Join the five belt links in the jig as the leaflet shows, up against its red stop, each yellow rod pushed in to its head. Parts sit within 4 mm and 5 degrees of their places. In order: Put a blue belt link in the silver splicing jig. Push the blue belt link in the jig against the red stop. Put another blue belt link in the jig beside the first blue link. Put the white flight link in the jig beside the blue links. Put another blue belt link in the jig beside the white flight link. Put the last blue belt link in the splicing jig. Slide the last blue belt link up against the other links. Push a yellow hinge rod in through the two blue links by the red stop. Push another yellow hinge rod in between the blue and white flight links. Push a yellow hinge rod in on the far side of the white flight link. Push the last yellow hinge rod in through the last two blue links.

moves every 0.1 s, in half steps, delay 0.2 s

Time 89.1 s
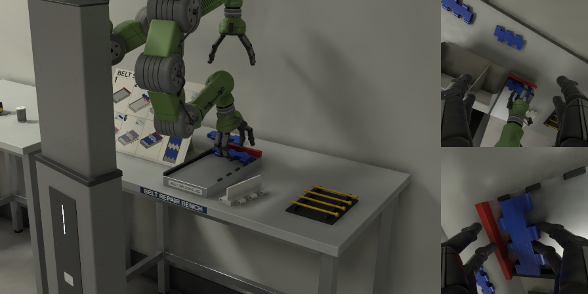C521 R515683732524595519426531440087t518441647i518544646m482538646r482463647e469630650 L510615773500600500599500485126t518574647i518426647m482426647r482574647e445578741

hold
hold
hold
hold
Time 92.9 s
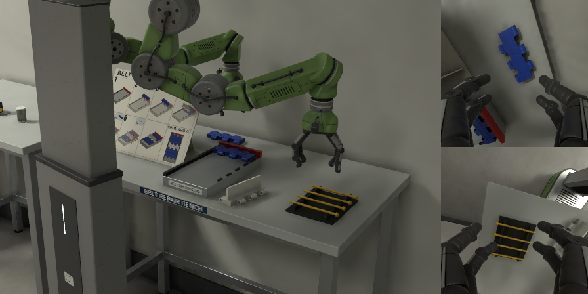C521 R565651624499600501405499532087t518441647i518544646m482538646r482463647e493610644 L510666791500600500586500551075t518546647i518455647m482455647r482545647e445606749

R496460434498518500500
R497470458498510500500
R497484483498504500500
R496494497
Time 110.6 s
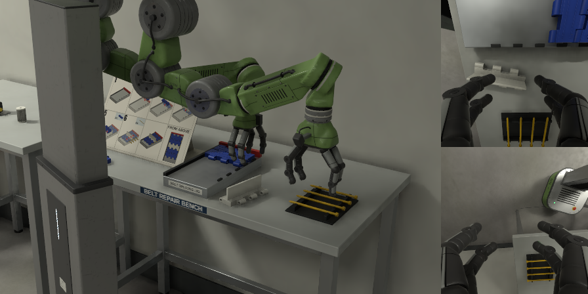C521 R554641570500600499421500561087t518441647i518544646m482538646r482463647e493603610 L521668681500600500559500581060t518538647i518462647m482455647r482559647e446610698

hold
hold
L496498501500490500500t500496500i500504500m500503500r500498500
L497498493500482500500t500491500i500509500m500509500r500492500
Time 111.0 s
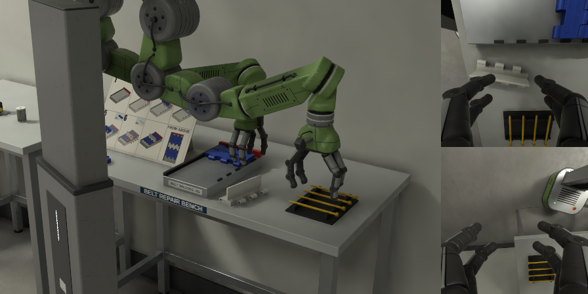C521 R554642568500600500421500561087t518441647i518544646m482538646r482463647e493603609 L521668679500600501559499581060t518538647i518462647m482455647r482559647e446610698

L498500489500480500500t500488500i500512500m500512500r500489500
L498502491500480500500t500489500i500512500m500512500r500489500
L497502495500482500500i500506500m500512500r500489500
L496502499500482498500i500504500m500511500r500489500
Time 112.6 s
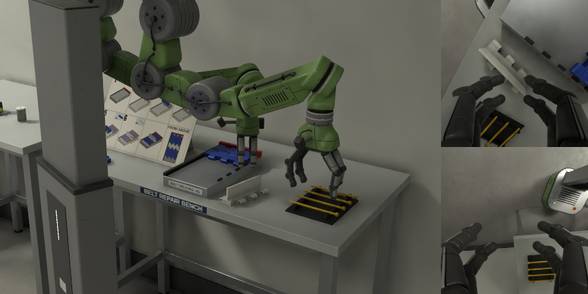C521 R554642568500600500421500561087t518441647i518544646m482538646r482463647e493603609 L520671675500600500496500600030t518523646i518477646m482477646r482523647e446615697

L497504493498472500500
L495504493500472500500
L495504495500474500500
L497502495500474500500
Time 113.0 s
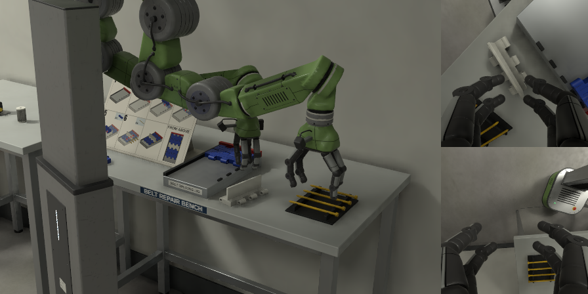C521 R554642568500600500421500561087t518441647i518544646m482538646r482463647e493603609 L520672673500600500474500597030t518523646i518477646m482477646r482523647e446616696

L497502495500474500500
L495504495500476500500
L495504495500478498500
L497502495500480498500
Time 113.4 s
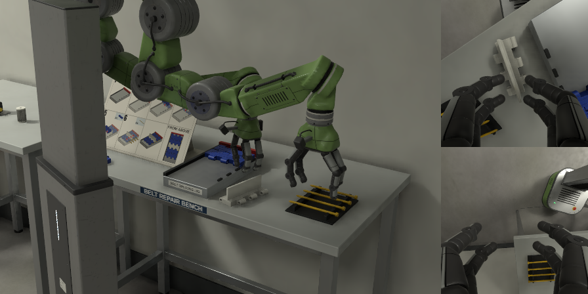C521 R554642568500600500421500561087t518441647i518544646m482538646r482463647e493603609 L520673672500600500456500590030t518523646i518477646m482477646r482523647e446617695

L496502497498482500500
L498502498498484500500
L498502498500486500500
L496502497500488500500
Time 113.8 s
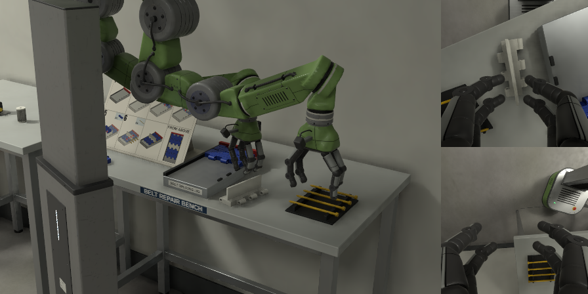C521 R554642568500600500421500561087t518441647i518544646m482538646r482463647e493603609 L520674671500600500442500582030t518523646i518477646m482477646r482523647e446618695

L496502499500490500500
L496502499500490500500
L498500500500490500500
L496500499500490500500
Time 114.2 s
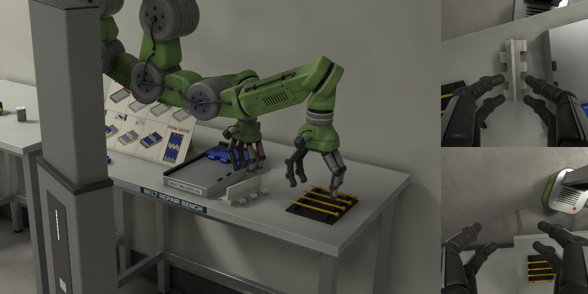C521 R554642568500600500421500561087t518441647i518544646m482538646r482463647e493603609 L520674670500600500436500577030t518523646i518477646m482477646r482523647e446618695

hold
hold
L498500502
hold
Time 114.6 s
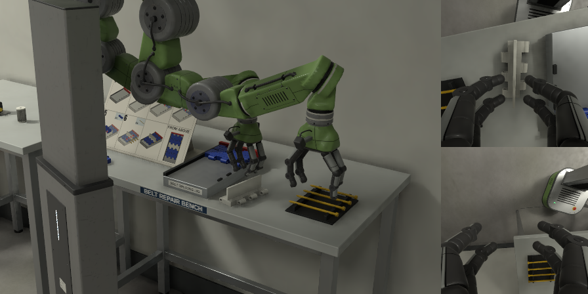C521 R554642568500600500421500561087t518441647i518544646m482538646r482463647e493603609 L519675670500600500430500572030t518523646i518477646m482477646r482523647e446619695

L498502502
L496516501
L496532501
L496538499498498498500
L498536502
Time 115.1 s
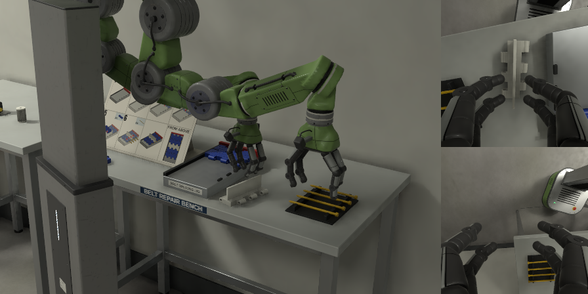C521 R554642568500600500421500561087t518441647i518544646m482538646r482463647e493603609 L519676670500600500430500572030t518523646i518477646m482477646r482523647e446619695

L498532502
L498528502500500500500
L496516499
hold
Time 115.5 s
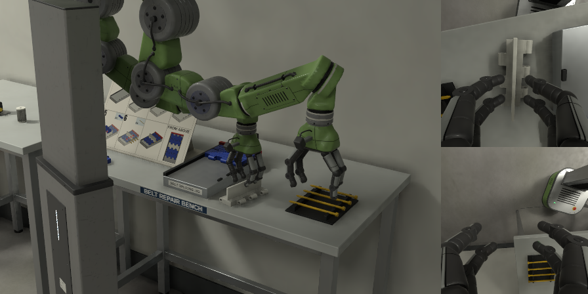C521 R554642568500600500421500561087t518441647i518544646m482538646r482463647e493603609 L519684670500600500430500571030t518523646i518477646m482477646r482523647e446622695

L498498500
hold
Lt500498500i500502500m500502500r500497500
Lt500495500i500504500m500504500r500495500
Lm500504500r500495500
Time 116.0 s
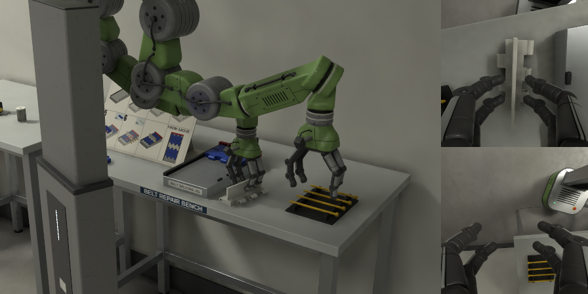C521 R554642568500600500421500561087t518441647i518544646m482538646r482463647e493603609 L519687670500600500430500571030t518523646i518477646m482477646r482523647e446622695

Lt500495500i500504500m500505500r500495500
Lt500495500i500504500m500504500r500495500
Lt500495500i500504500m500504500r500495500
Lt500495500i500504500m500505500r500495500
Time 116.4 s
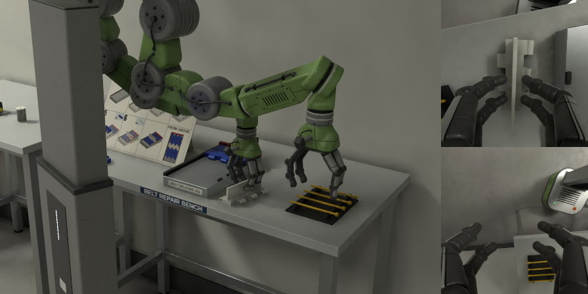C521 R554642568500600500421500561087t518441647i518544646m482538646r482463647e493603609 L519687670500600500430500571021t518518646i518481646m482481646r482518647e446622695

Lt500495500i500504500r500495500
Lt500495500i500504500m500505500r500495500
Lt500495500i500504500m500505500r500495500
Lt500495500i500504500m500505500r500495500
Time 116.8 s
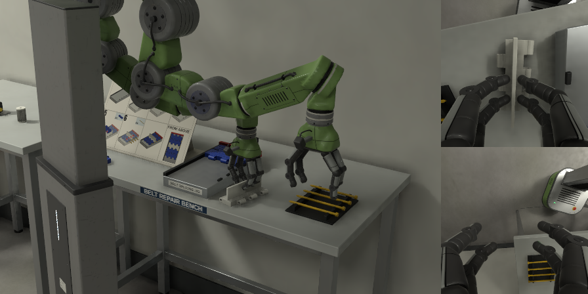C521 R554642568500600500421500561087t518441647i518544646m482538646r482463647e493603609 L519687670500600500430500571009t518511646i518486646m482487646r482512647e446622695

Lt500501500i500504500m500501500r500495500
Lt500499499i500501500m500502499r500499499
Lt500487494i500517492m500519491r500482491
Lt500475486i500533480m500534479r500467478
Lt500469479i500542468m500543467r500457466
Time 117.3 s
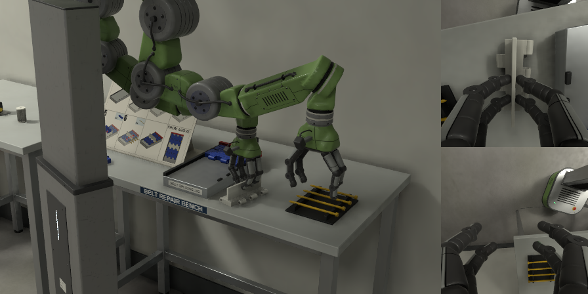C521 R554642568500600500421500561087t518441647i518544646m482538646r482463647e493603609 L519686670500600500430500571005t518509647i518488647m482489647r482508647e446622695

Lm500542468
Li500541469r500459467
Lr500460468
hold
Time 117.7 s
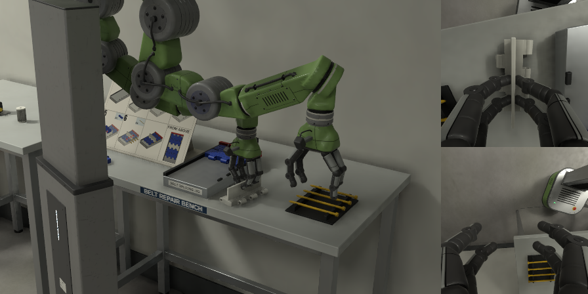C521 R554642568500600500421500561087t518441647i518544646m482538646r482463647e493603609 L519687670500600500430500571000t518505645i518490646m482491646r482506646e446622695

L498496500
hold
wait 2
L498476502
L498458502500504500500
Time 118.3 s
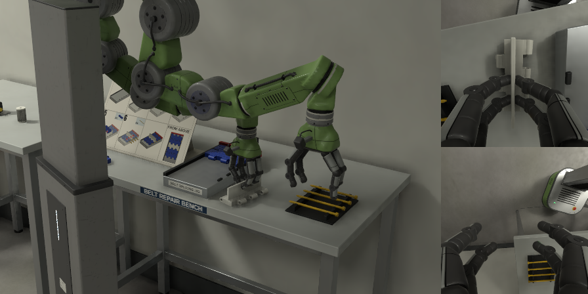C521 R554642568500600500421500561087t518441647i518544646m482538646r482463647e493603609 L519686670500600500430500571000t518505645i518490646m482491646r482506646e446622695

L495454503500512500500
L493462505500520500500e500480502
L492466509500522500500
L489472514500522500500
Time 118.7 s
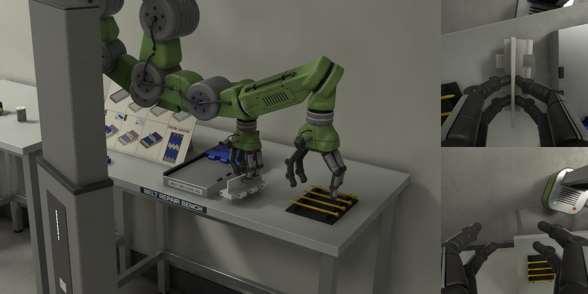C521 R554642568500600500421500561087t518441647i518544646m482538646r482463647e493603609 L519680670500600500433500574000t518505645i518490646m482491646r482506646e446621695

L488476518500524500500
L487478522500526500500
L482480529502528500500
L478482534502530500500
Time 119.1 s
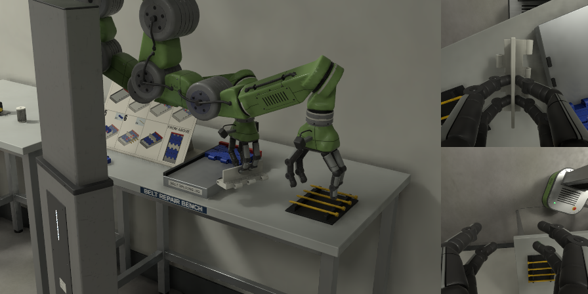C521 R554642568500600500421500561087t518441647i518544646m482538646r482463647e493603609 L518674673501600499446501584000t518505645i518490646m482491646r482506646e444618697

L475486540500532500500
L473488541500534502500
L472490543502536502500
L472492543502538500500
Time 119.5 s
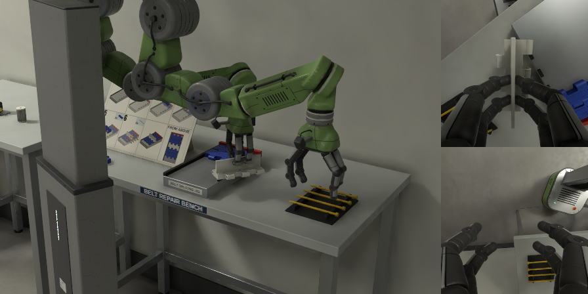C521 R554642568500600500421500561087t518441647i518544646m482538646r482463647e493603609 L514671680501600499466501594000t518505645i518490646m482491646r482506646e439618700

L472494543500538500500
L472494543500536500500
L472492543502536500500
L472492545502536500500
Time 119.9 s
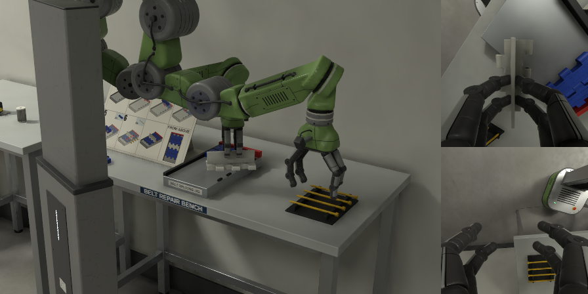C521 R554642568500600500421500561087t518441647i518544646m482538646r482463647e493603609 L509669689500600499493501600000t518505645i518490646m482491646r482506646e433617703

L472494545500536500500
L471496541500536500500
L471498539502534500500
L476500536502530500500
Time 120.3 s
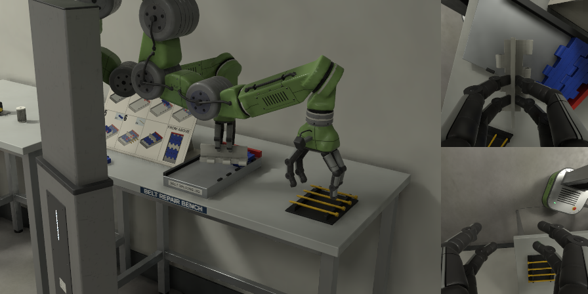C521 R554642568500600500421500561087t518441647i518544646m482538646r482463647e493603609 L503668699500600499519501598000t518505645i518490646m482491646r482506646e427616706

L480504528502526500500
L483510523500522500500
L486514518500520500500
L487516514500518500500
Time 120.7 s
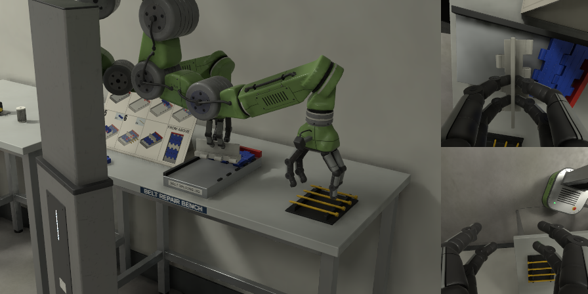C521 R554642568500600500421500561087t518441647i518544646m482538646r482463647e493603609 L499668706500600499541500591000t518505645i518490646m482491646r482506646e422615707

L490516508502516500500
L493516505502512500500
L496510501500508500500
hold
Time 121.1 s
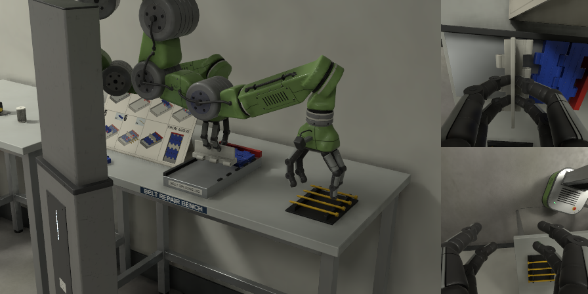C521 R554642568500600500421500561087t518441647i518544646m482538646r482463647e493603609 L497672709500600500553500585000t518505645i518490646m482491646r482506646e420616708

hold
Lt500472481m500542468r500460470
hold
L499506504500502502500
L499512506
L497510505
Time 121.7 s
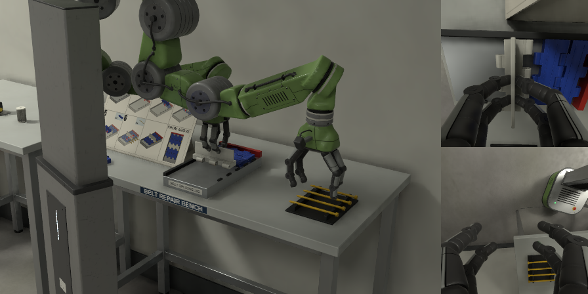C521 R554642568500600500421500561087t518441647i518544646m482538646r482463647e493603609 L496673709500600500556500583000t518505645i518490646m482491646r482506646e420616708

L495504503498502500500
L495502503
L496504501500500500500
L496508501
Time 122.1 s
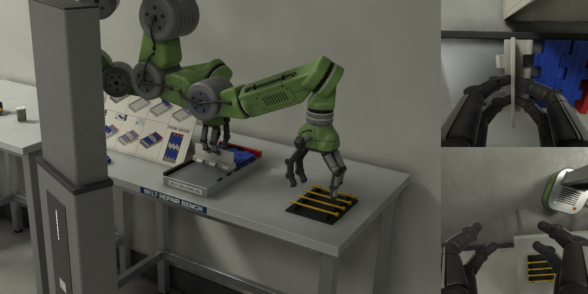C521 R554642568500600500421500561087t518441647i518544646m482538646r482463647e493603609 L497676710499600499557502582000t518505645i518490646m482491646r482506646e420617708

L498510502
L501506504
L502502509
L505498513
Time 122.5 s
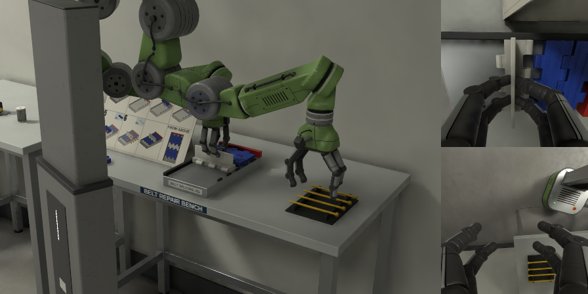C521 R554642568500600500421500561087t518441647i518544646m482538646r482463647e493603609 L496677710499600499557502582000t518505645i518490646m482491646r482506646e420618708

L507498516e510492502
L507498516
L507498514
L504498509
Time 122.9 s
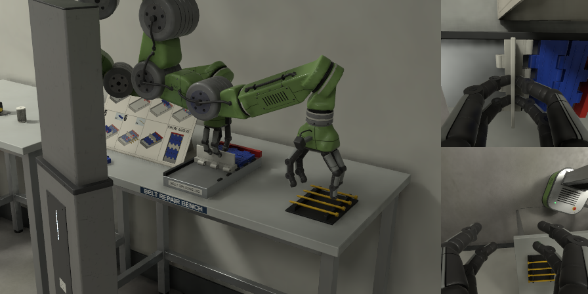C521 R554642568500600500421500561087t518441647i518544646m482538646r482463647e493603609 L498678713498600499557502582000t518505645i518490646m482491646r482506646e422617708

hold
hold
hold
hold
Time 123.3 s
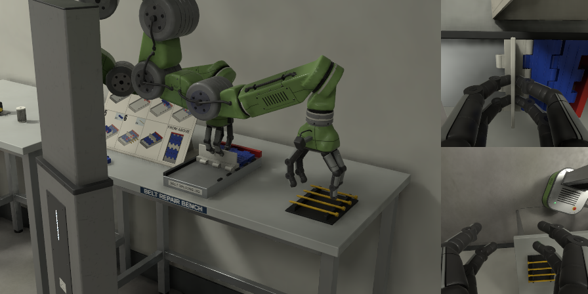C521 R554642568500600500421500561087t518441647i518544646m482538646r482463647e493603609 L499678715499600499557502582000t518505645i518490646m482491646r482506646e423617709

hold
hold
L496500499
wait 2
L498498502
Lt500489494i500525485m500526485r500478487
Lt500518501i500491499m500491500r500510500
Lt500515500i500492499r500516505
